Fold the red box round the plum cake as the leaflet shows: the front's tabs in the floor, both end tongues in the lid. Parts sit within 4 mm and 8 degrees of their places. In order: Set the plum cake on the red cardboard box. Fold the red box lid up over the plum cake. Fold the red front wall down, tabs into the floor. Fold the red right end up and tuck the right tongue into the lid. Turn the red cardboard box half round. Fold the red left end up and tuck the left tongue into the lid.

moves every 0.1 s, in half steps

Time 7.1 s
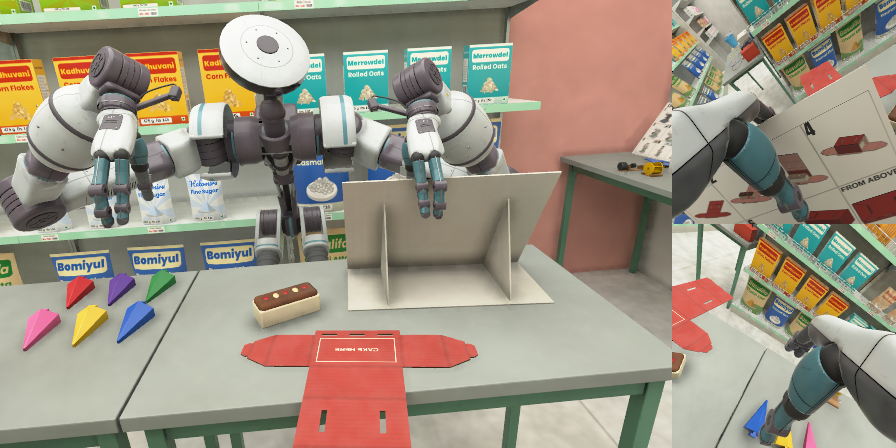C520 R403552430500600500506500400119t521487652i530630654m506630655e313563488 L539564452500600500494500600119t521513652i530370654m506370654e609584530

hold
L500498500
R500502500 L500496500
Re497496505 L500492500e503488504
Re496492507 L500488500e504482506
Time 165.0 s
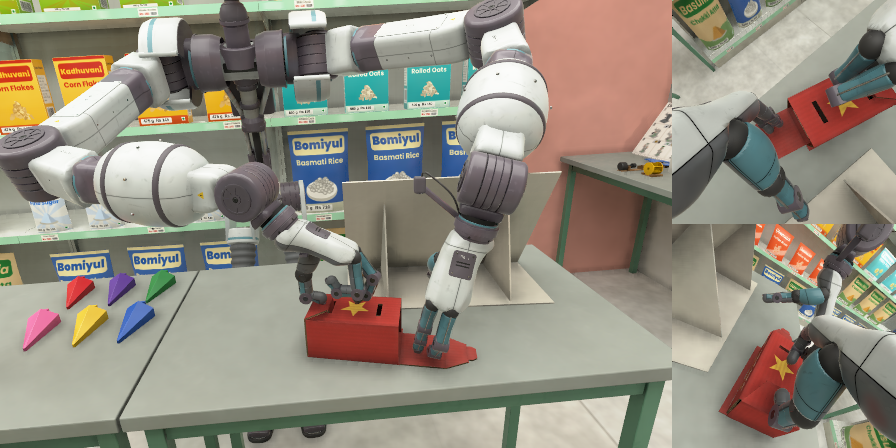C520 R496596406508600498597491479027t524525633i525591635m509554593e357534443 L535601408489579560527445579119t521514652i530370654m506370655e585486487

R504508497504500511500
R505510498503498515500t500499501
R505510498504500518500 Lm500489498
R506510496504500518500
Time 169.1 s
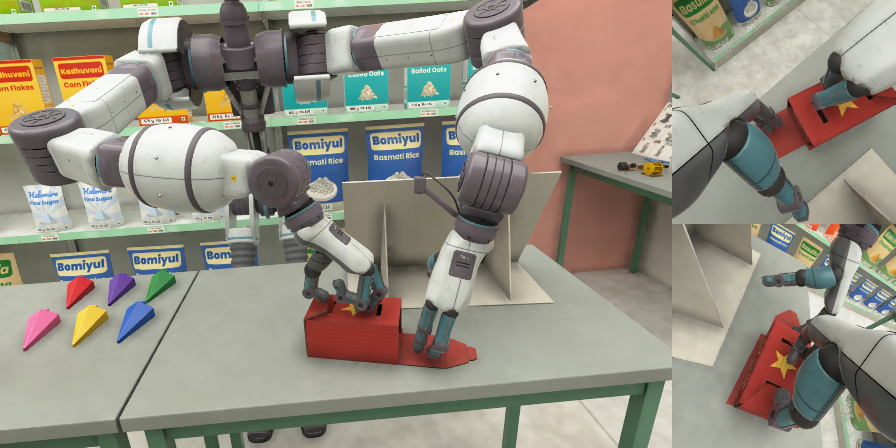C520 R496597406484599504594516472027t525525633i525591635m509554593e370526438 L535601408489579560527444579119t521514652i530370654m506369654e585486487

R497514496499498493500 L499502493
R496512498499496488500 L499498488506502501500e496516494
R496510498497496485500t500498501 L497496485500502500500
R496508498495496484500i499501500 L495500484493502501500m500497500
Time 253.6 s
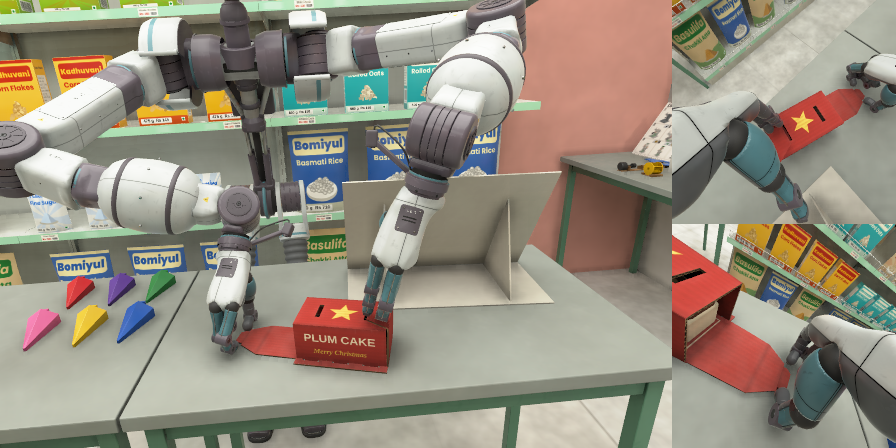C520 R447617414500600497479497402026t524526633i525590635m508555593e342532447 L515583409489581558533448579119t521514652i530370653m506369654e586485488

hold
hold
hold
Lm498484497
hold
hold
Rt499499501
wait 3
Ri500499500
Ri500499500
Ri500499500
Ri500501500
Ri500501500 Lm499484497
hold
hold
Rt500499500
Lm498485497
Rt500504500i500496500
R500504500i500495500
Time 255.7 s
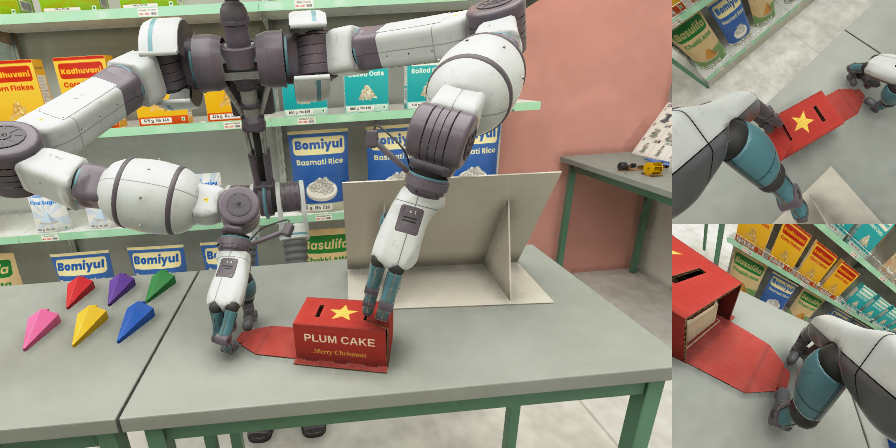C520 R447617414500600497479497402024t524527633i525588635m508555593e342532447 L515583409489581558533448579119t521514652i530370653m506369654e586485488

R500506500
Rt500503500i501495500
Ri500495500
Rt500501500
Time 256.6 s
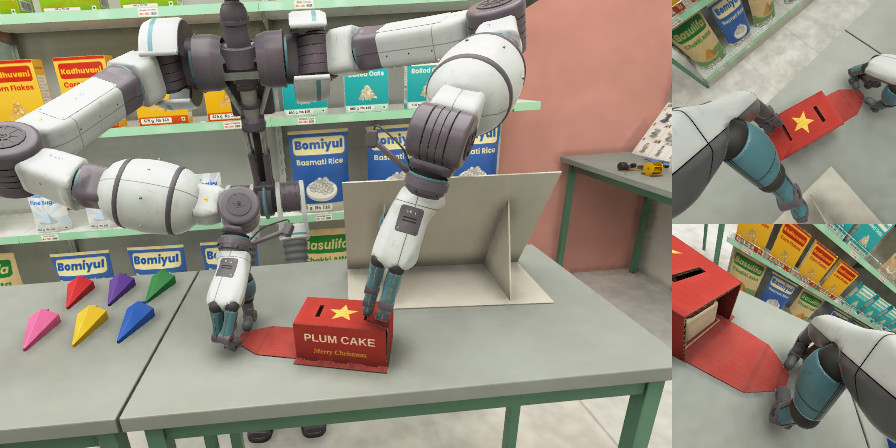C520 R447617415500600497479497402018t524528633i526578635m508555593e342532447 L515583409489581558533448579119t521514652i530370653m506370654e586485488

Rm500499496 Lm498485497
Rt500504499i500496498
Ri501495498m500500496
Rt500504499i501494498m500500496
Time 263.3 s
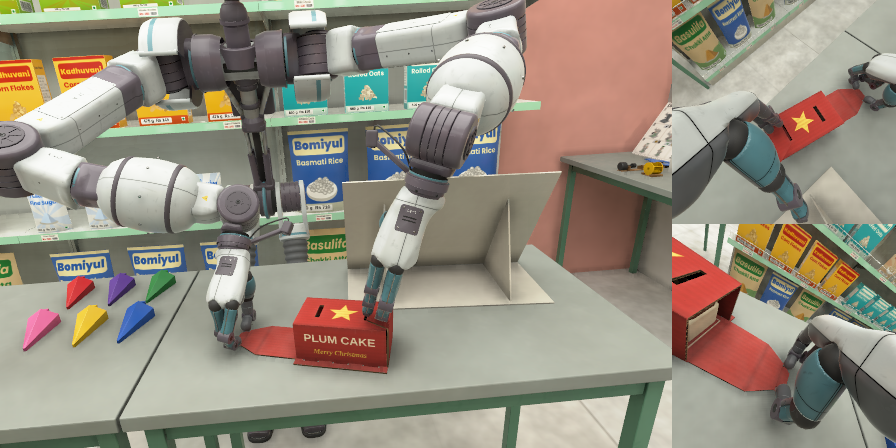C520 R447616415500600497480497402015t524532634i526580636m508555579e341532447 L515583409489581558533448579119t521514652i530370653m506370655e586485488

R504488497
R504486497
R504482497499500502500
R506480496501500503500
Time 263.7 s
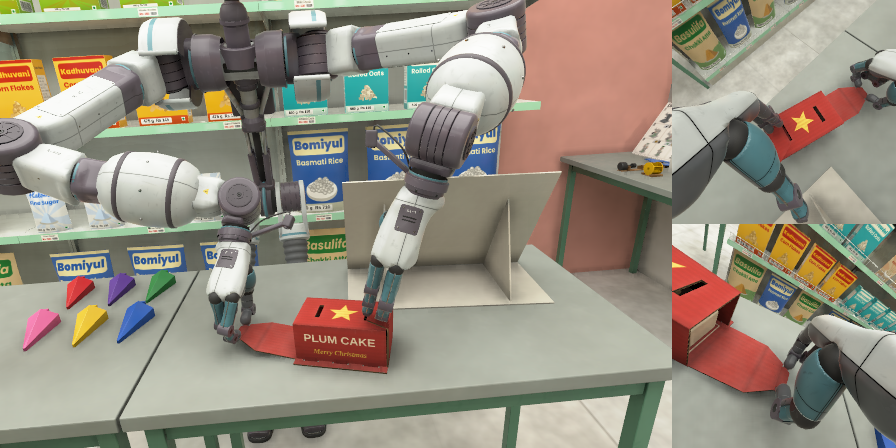C520 R447612415498600497480497402015t524532634i526580636m508555579e342530447 L515583409489581558533448579119t521514652i530370653m505370655e586485488

R506482496
R509482496501500503500t500505497i501491496e512484490
R510482494t500506497
R512480495501500503500t500505497
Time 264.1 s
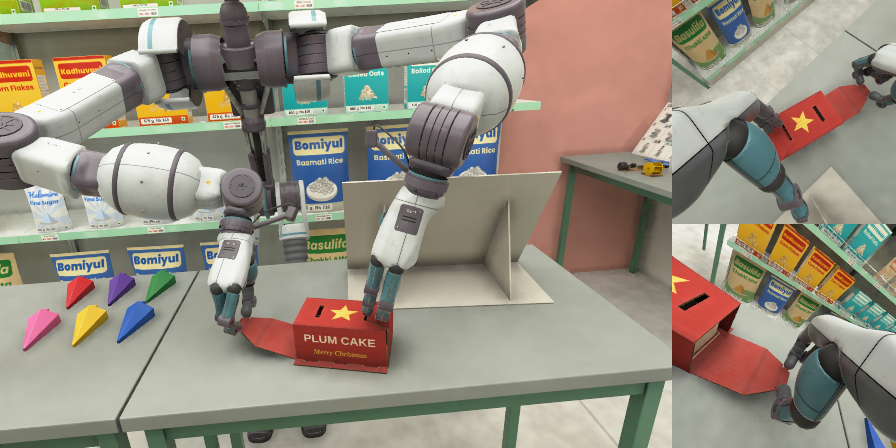C520 R448608414496600498480497402015t524532634i526580636m508555579e343527445 L515583409489581558533448579119t521514652i530370653m505369655e586485488

R511482496503502504500t500506497i502490496
R512482495501500503500
R513482493501500503500
R514484494501500503500 Lm499486496
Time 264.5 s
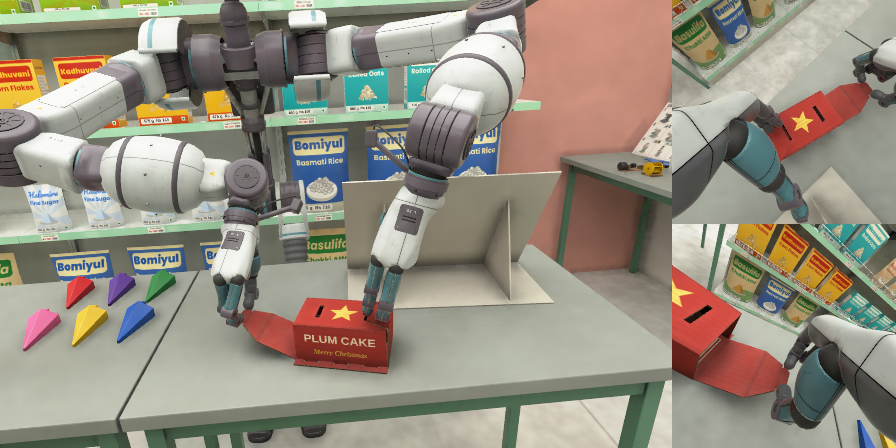C520 R450603414494600498479497402015t523532634i526580636m508555579e346526444 L515583409489581558533448579119t521514652i530370653m505369655e586485488

R514486494501500503500
R512490495501500503500 Lm499487497
R512494495 L501512498
Re507492495
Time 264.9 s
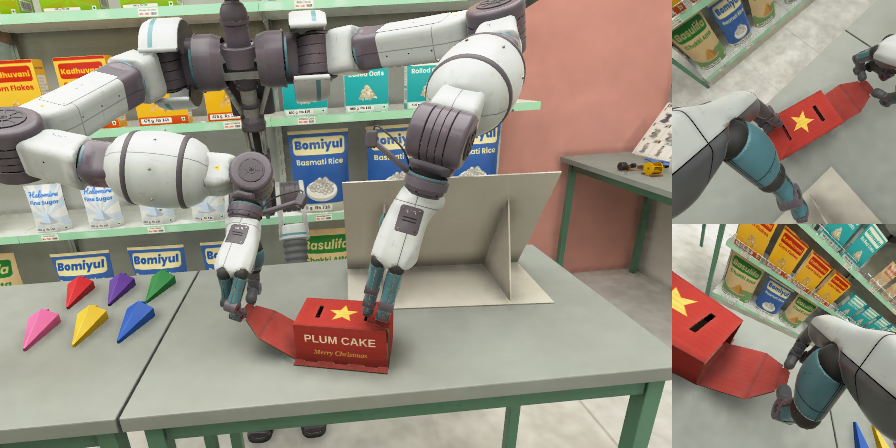C520 R452601413493600498479497402015t523532634i526580636m508555579e348525442 L515583409489581558533448579119t521514652i530370653m505369654e586485488

L501514498m499487498
hold
Lm500487498
hold
hold
Lm499487498
Lm499487499
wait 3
Lm499487498
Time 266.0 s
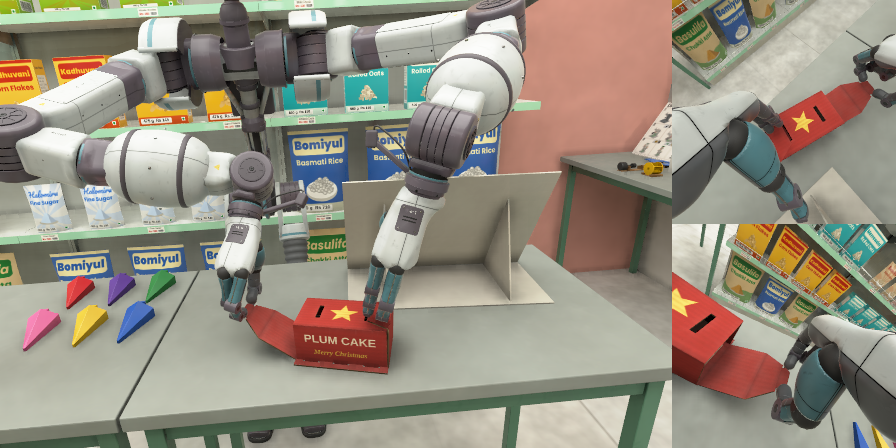C520 R452601413493600498479497402015t523532634i526580636m508555579e349524442 L515583408489581557533449579119t521514651i530370653m506370655e586485488

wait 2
R506500496
R509496496501500503500
R513492496502500505500
R516490495503498508500
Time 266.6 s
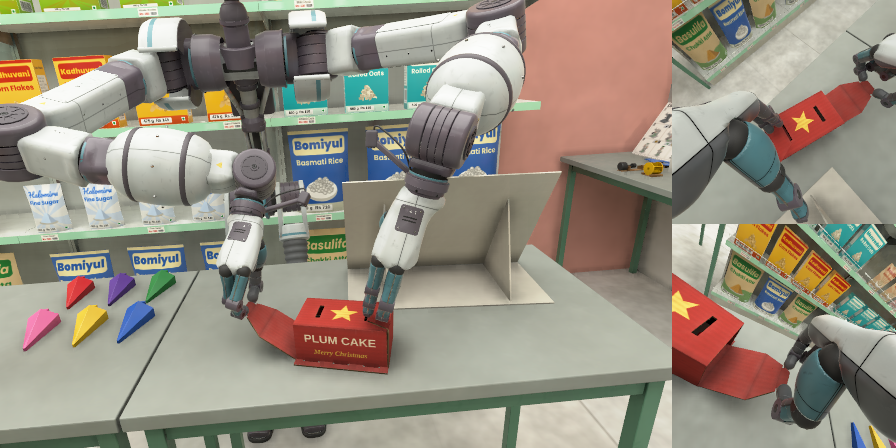C520 R453599413491600499479497402015t523532634i526580636m508555579e350523441 L515583408489581557533449579119t521514651i530370653m506370655e586485488

R517488493503498508500
R519486494503500508500
R522486493503500508500
R523486494502500510500 Lm498486497
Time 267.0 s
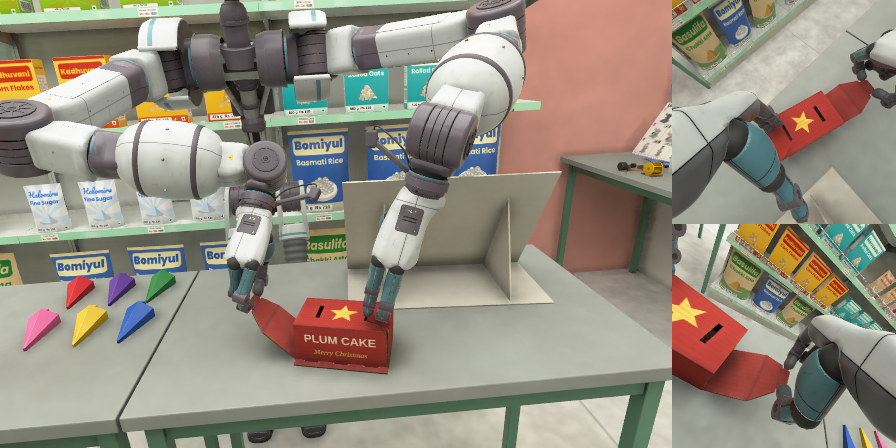C520 R456596412485599501480497402015t523532634i526580636m508555579e356521439 L515583408489581557533448579119t521514651i530370653m506370655e586485488

R522490493500500509500
R522492493503500508500
R522494491503500508500e534486490
R522494491503498508500
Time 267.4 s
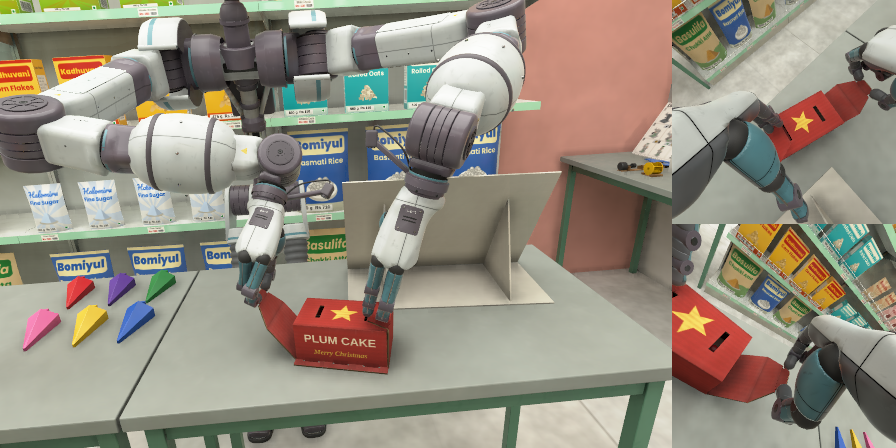C520 R460592411479598502480497402015t523532634i526580636m508555579e363519437 L515583408489581557533448579119t521514651i530370653m505369654e586485488

R522494493503500508500t502506497
R521496495501500507500
R519498494501500507500
R515500497
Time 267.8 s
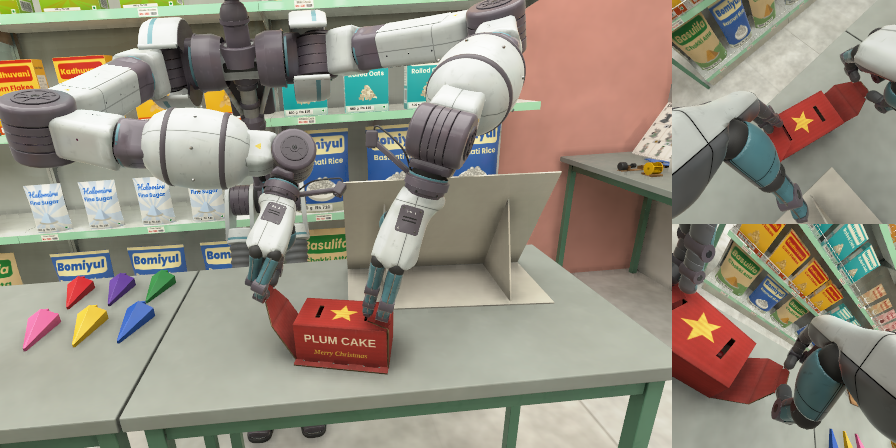C520 R463590411474597502480497402015t523532634i526580636m508555579e370517436 L515583408489581557533448579119t521514651i530370653m506370654e586485488

R511502496501500503500
R506506496
Lm499487497
hold
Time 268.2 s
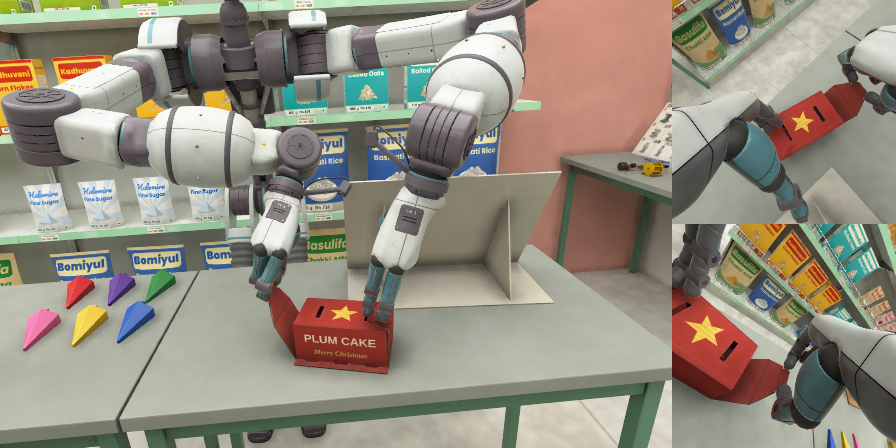C520 R465589411473596503480497402015t523533634i526581636m508555579e372517435 L515583408489581557533448579119t521514651i530370653m506369654e586485488

Lm499487498
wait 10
Lm499487499
hold
hold
R498508499
R494510499501500498500
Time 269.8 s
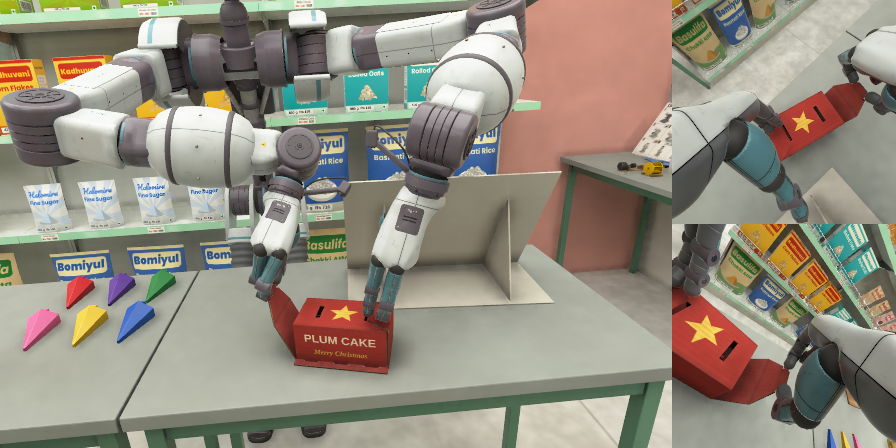C520 R464590411473596503480497402015t523533634i526581636m508555579e371517436 L515583408489581557533449579119t521514651i530370653m506370655e586485488

R487514500500500496500
R482518500499500493500 L499512502
R478518500499500493500 Lm499487497
R477520502499500493500e463506506 Lm499487497
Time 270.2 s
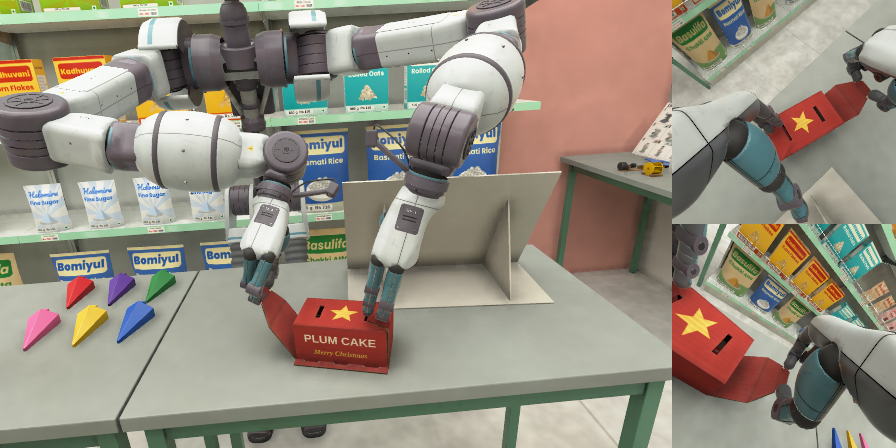C520 R460592411478598502480497402015t523532634i526580636m508555579e365518437 L515583408489581557533449579119t521514652i530370653m506369655e586485488

R477524502497500492500
R477526502498500490500
R477526502498500490500
R479526503499500488500
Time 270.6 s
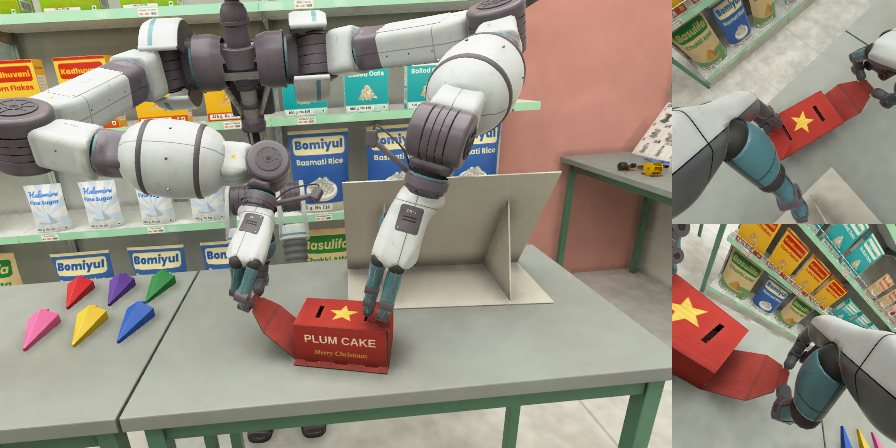C520 R455596412485599500480497402015t523533634i526580636m508555579e357521439 L515583408489581557533448579119t521514652i530370653m506369655e586485488

R481524502499500488500 L500514500m500488497
R483522503498500490500
R487520503499500493500
R490518502500502496500e484504505 Lm499488498
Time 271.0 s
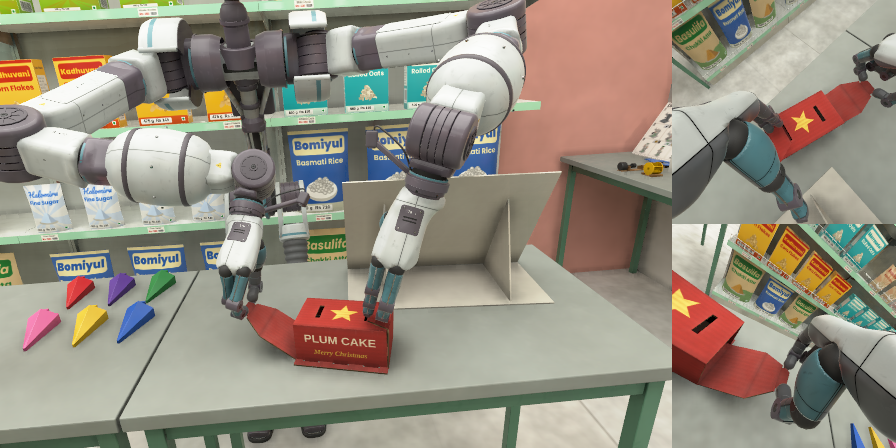C520 R452600413492600499480497402015t524533634i526580636m508555579e349524442 L515583408489581557533448579119t521514652i530370653m506369654e586485488

R496512500499502497500t502505497i501492496
R498508499499500497500t502504499i501493497
R499506497t500501499i500498499
Rt500499500i501500500
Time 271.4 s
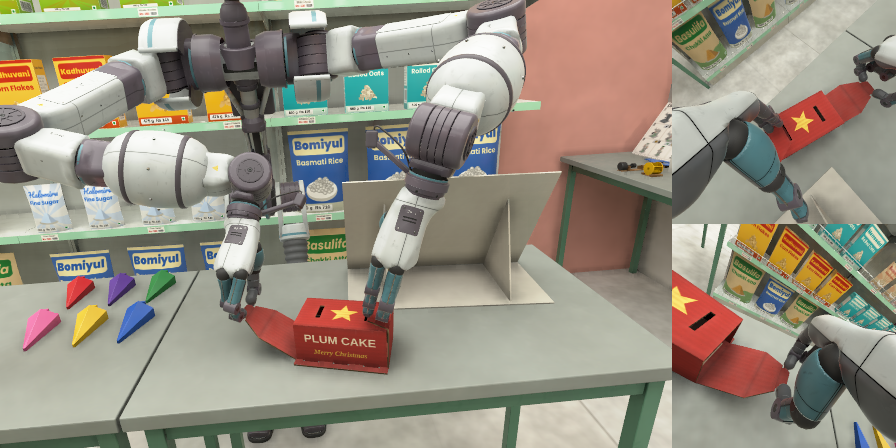C520 R452601413493600498480497402015t524532634i526580636m508555579e348524442 L515583408489581557533448579119t521514652i530370653m506369654e586485488

Ri500501500
Rt500499500i500502500 L500514500
Rt500498500
Rt500497500i499505500m500499503 Lm499488499
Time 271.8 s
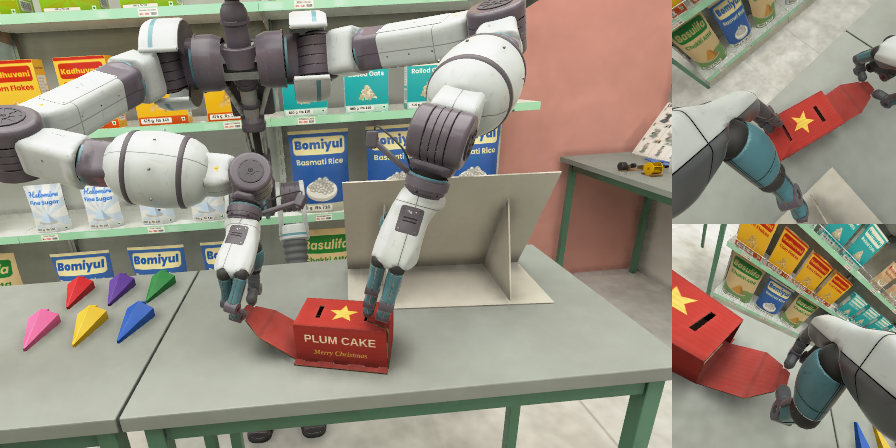C520 R452601413493600498480497402018t524531634i526582636m508555579e348524442 L515583408489581557533448579119t521514652i530370653m506370654e586485488

Rt500494500i499507499m500500507
Rt500494500i499508499m500500507 Lm498488499
Rt500497499m500500508
Rm500500507
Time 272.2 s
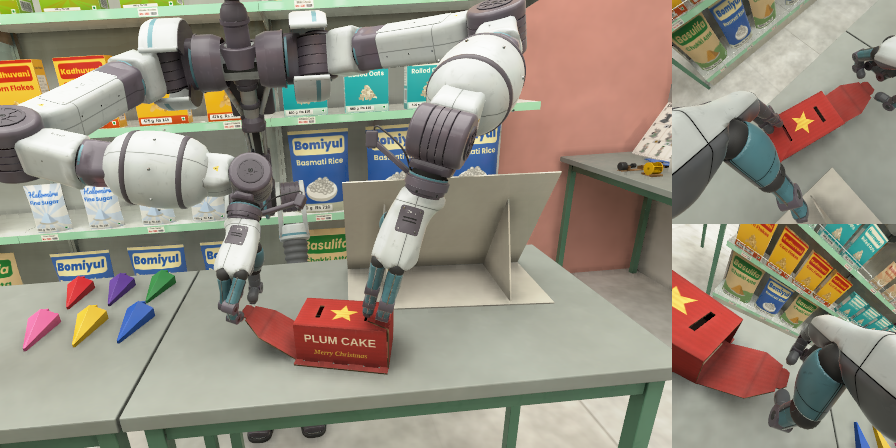C520 R452601413493600498480497402027t524525633i525591635m508555588e348524442 L515583408489581557533449579119t521514652i530370653m506370655e586485488

Rm500499506
Rm500500503
hold
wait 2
R497492501500496500500t500501500i500499500 L501514503m498487497
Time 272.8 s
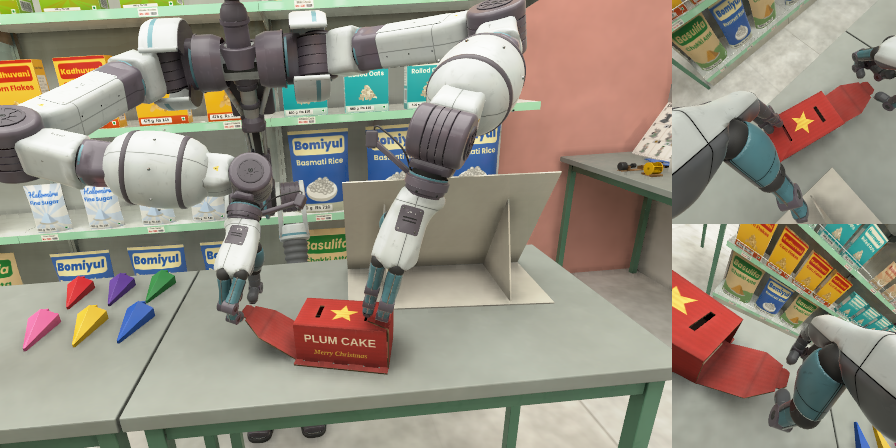C520 R452601413493600498480497402027t524525633i525591635m508554593e348524442 L515583408489581557533449579119t521514652i530370653m506370655e586485488

R495482502500490500500t500502500i500498500
R496476498501484498500i500498499
R499480497502478496500t501504500i501496499m500500498 Lm498487498
R499488497499476497500t501500500i500499500m500500501
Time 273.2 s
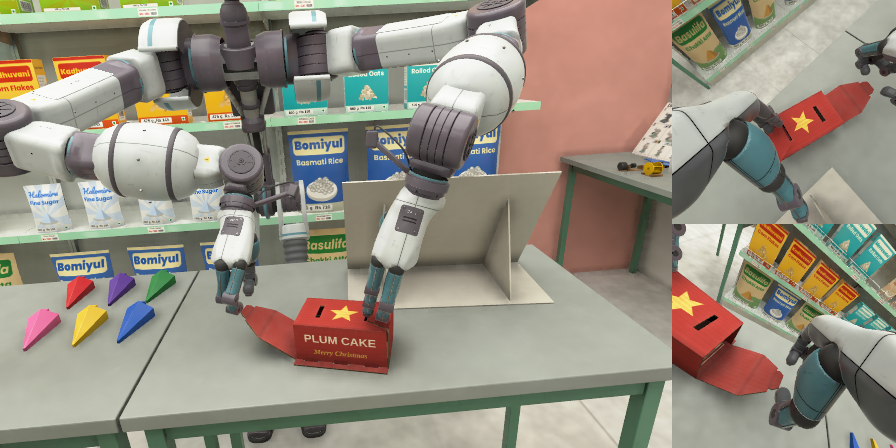C520 R451597414494600498491497400024t524527633i525588635m508555592e343520443 L515583408489581557533449579119t521514652i530370653m506370654e586485488

R500496500497474496500t500502500i500498500m500500499e470480507
R499502497497472496500t500499500i500501500m500500501
R499502497498470495500t500501500i500499500
R498504499496468494500i500500501
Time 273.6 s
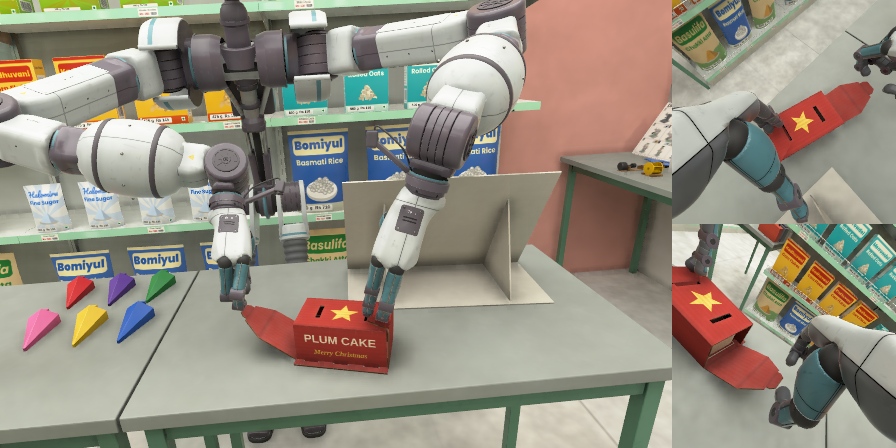C520 R451596414497600495512495401022t524528633i525588635m508554592e336517445 L515583408489581557533449579119t521514652i530370653m506370654e586485488

R499502497496468494500e459486515
R499502497496466494500
R501502498496464494500t500501500i500499500
R498502499496464494500e457482519
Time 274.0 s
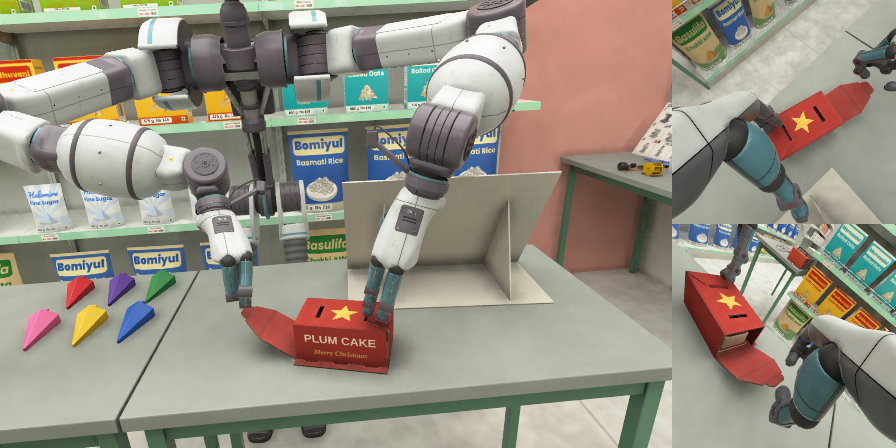C520 R451596414502600491536491407021t524529633i525587636m508554593e328514448 L515583408489581557533449579119t521514652i530370653m506370654e586485488

R496500498496462494500 Lm499487499
R497502496497462492500
R497504496497462492500t500501500i500499500
R498502499496462494500e471474512
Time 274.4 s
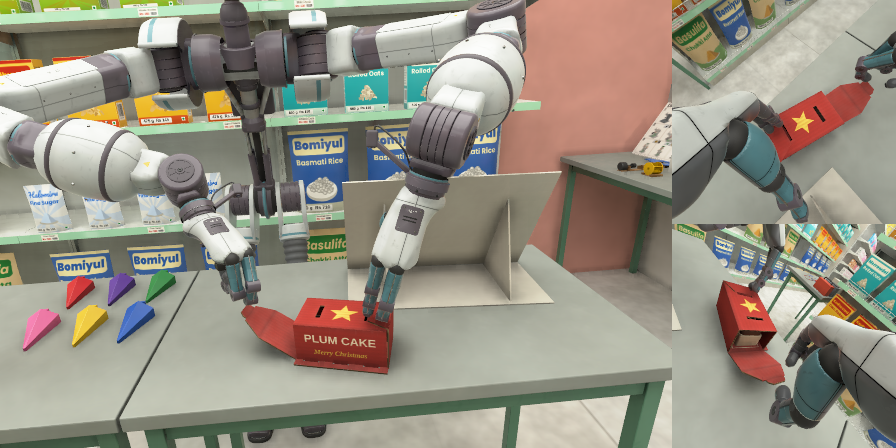C520 R451596414509599490560486421020t524530633i525586636m508554593e320510452 L515583408489581557533449579119t521514652i530370653m506370655e586485488

R498502499496462494500
R500502496498464495500 L501512503
R500506496498464495500
R502504496498464495500
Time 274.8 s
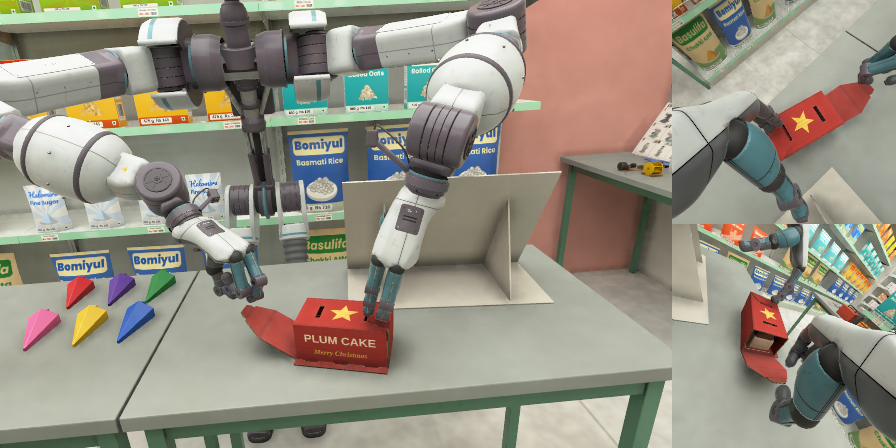C520 R451596414515598490579482441019t524530633i525586636m508554593e317503452 L515583408489581557533449579119t521514652i530370653m506369655e586485489

R500504496498466495500t500501500i500499500 L500514500m498487497
R503502495498468495500
R503504495498470495500 Lm498487497
R502504496498472495500
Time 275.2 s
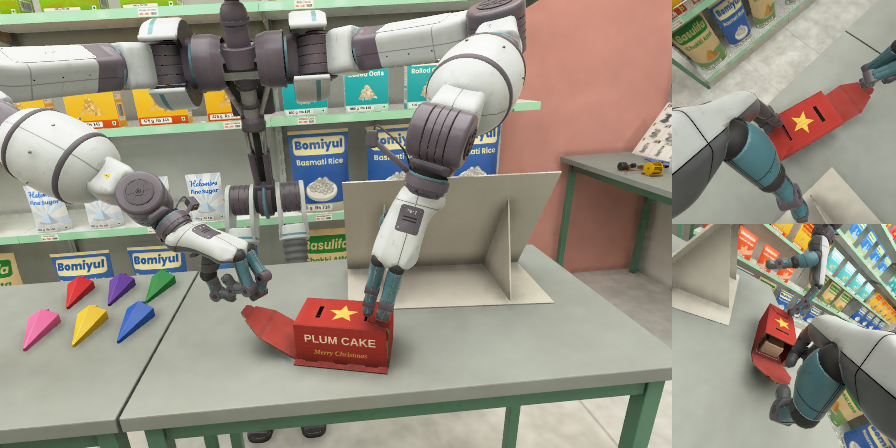C520 R452596414521597491590477463018t525531633i525585635m508554593e320493450 L515583408489581557533448579119t521514652i530370653m506369655e586485488

R500504496500474496500t500501500
R498504495498478495500
R500504496497484492500i500499500 Lm499487497
R500512500499492488500i501498499
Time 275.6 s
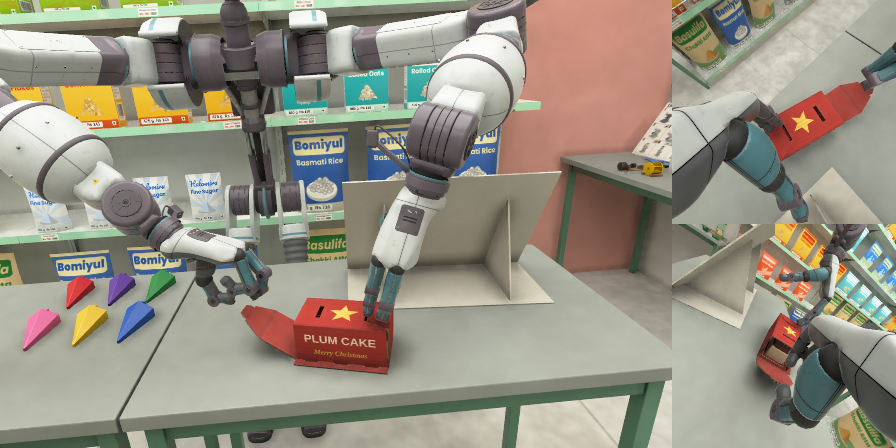C520 R452597413527596493593472478017t525532633i525585635m508554593e325485447 L515583408489581557533449579119t521514652i530370653m506369654e586485488

R501512498498496486500i500499500
R499510497498500490500 Lm498488498
hold
hold
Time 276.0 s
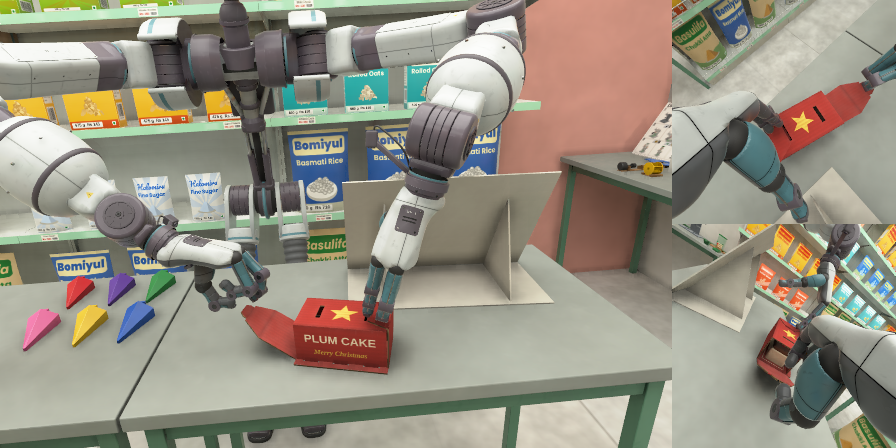C520 R452598413534594492592465480016t525532633i525584635m508554593e321492449 L515583408489581557533448579119t521514652i530370653m506369654e586485488

hold
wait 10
Lm498488499
hold
hold
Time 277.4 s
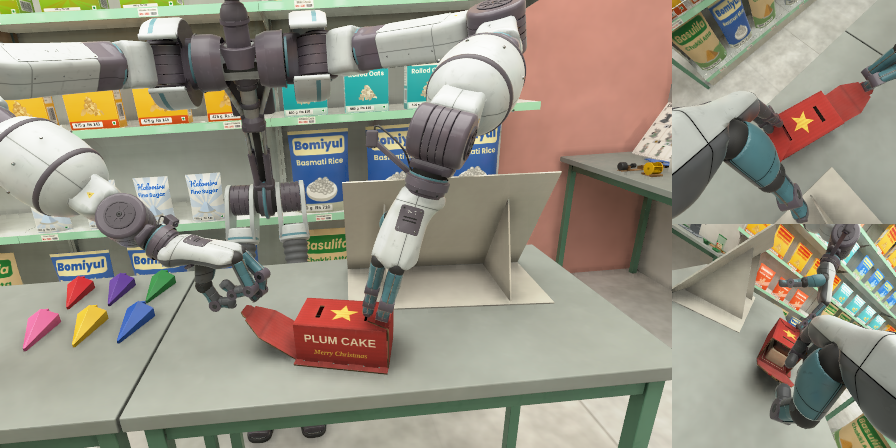C520 R452598414534594492592465480016t525532633i525584635m508554593e321493449 L515583408489581557533449579119t521514652i530370653m506370655e586485488

hold
R500506496 Lm498488498
R503510495501500503500
R503512495
R504512496500500504500
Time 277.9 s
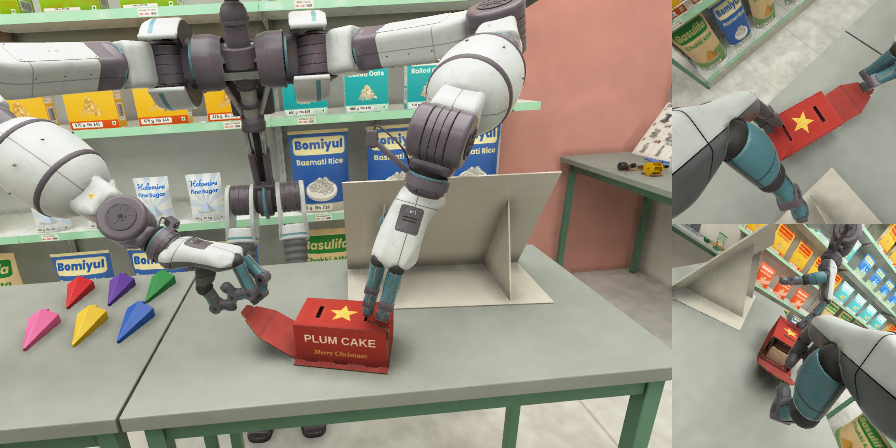C520 R452599413533594492592466480016t525532633i525584635m508554593e322493448 L515583408489581557533449579119t521514652i530370653m506370655e586485488

R504514496502500505500
R505512494
R505512494
R506512496
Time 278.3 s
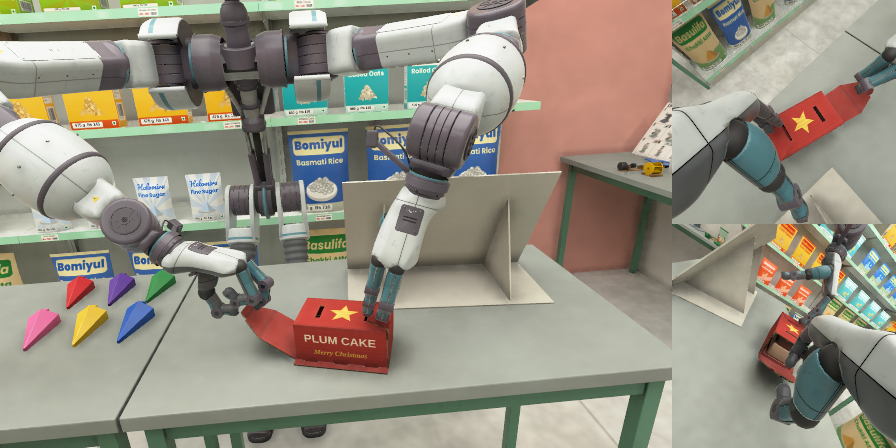C520 R453602412531595493593469479016t525532633i525584635m508554593e325492447 L515583408489581557533449579119t521514652i530370653m506370655e586485488

R506510496
R508508497
hold
hold
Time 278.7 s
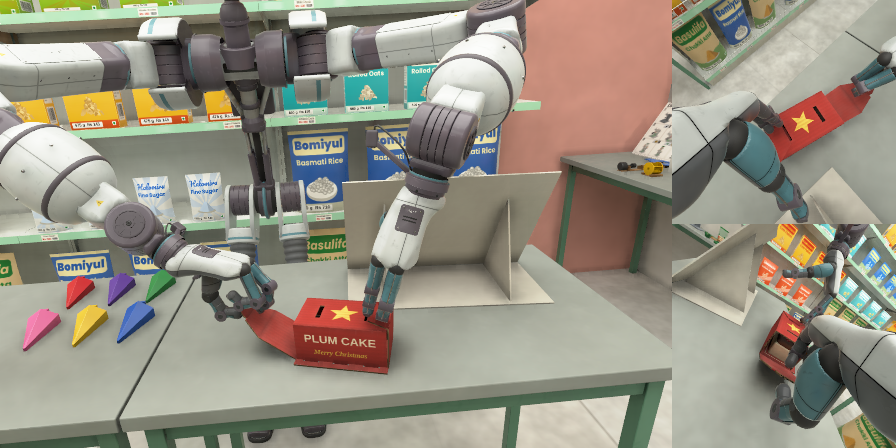C520 R454603412531595493593469479016t525532633i525584635m508554593e326494446 L515583408489581557533449579119t521514652i530370653m506370655e586485488

Lm498488497
hold
Rt499501500i500498500
R500502500501500503500t500505500i501494500
Rt500508500i501491500 Lm499489498
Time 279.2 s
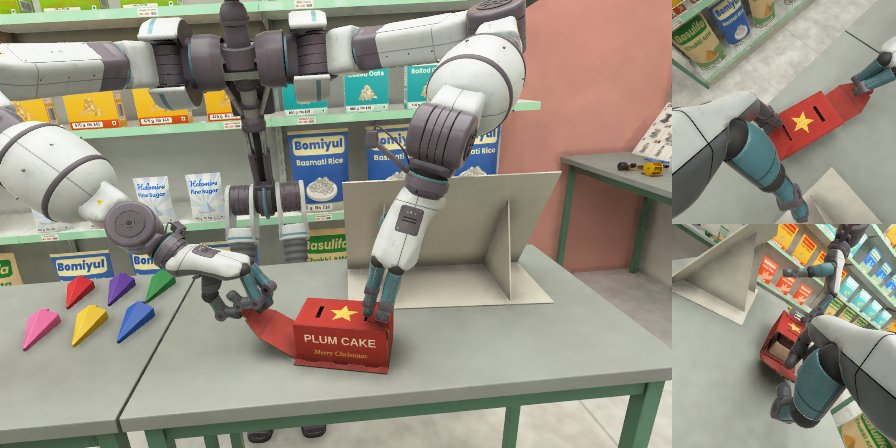C520 R454603412530595493593469479012t524535633i526580636m508554593e326493446 L515583408489581557533448579119t521514652i530370653m506369654e586485488

Rt500511500i501495500
Ri501495500
Rt500495499i500499499
Rt500496498i500496498m500500498
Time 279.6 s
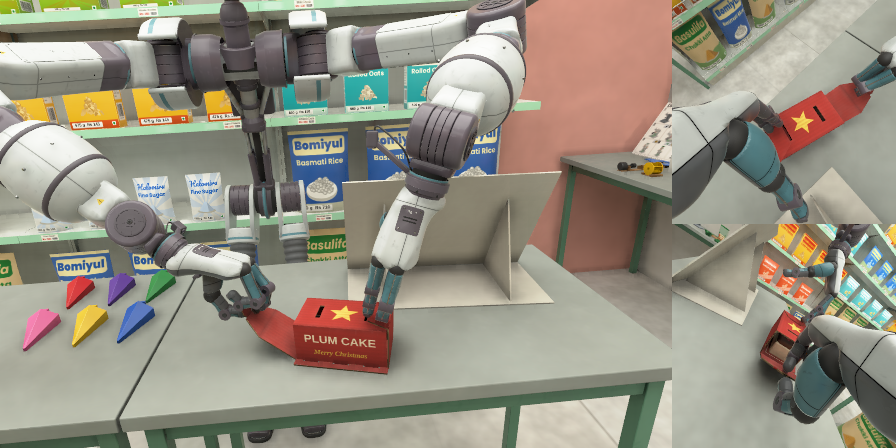C520 R454603412530595493593470479004t524540633i527575635m508554593e326493446 L515583408489581557533448579119t521514652i530370653m506369654e586485488

R500504500501500503500t500501498i501492497m500499496 Lm498489499
R497506501502500505500t501507498i502491497
R498506499503500508500t500499501i500501501m500500502
R498508499502500510500t500500501i499502502
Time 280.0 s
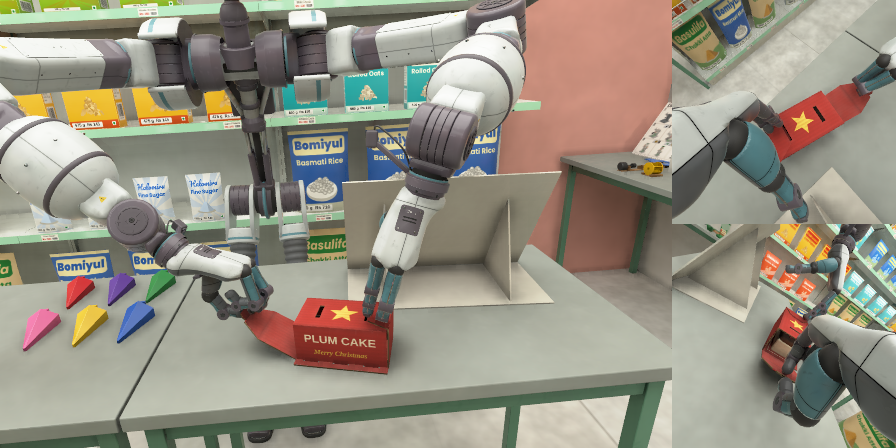C520 R453604413526596494594474479001t524540632i528570634m509554591e329490445 L515583408489581557533448579119t521514652i530370653m506369654e586485488

R500508500502500510500t500503499i500499500m500501500
R498512499502500510500t501507497i501494497m500500496
R498512499504500511500t501507497
R496512498504500511500t501508498i501494498m500500496
